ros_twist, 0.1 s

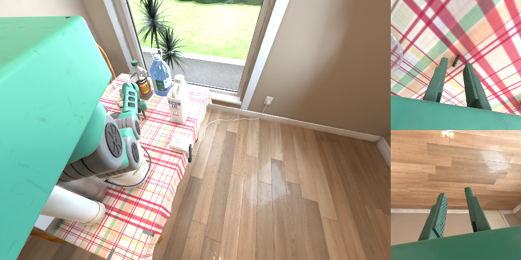R 427 -259 298, 26 -1 -97, 0 100 -1, 33. L -123 810 17, 0 0 -100, 97 23 0, 30. Base. Head 86 52. Camera 206 75 773, 5 62 -78, 100 -7 0

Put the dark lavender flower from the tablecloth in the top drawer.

right_twist: {linear: {x: 0.000, y: 0.000, z: 0.000}, angular: {x: 0.00, y: 0.00, z: 0.00}}
right_gripper: {position: 0.033}
left_twist: {linear: {x: 0.000, y: 0.002, z: -0.061}, angular: {x: -0.04, y: 0.00, z: -0.03}}
left_gripper: {position: 0.030}
cmd_vel: {linear: {x: 0.000, y: 0.000}, angular: {z: 0.00}}
head: {pan: 0.00, tilt: 0.00}
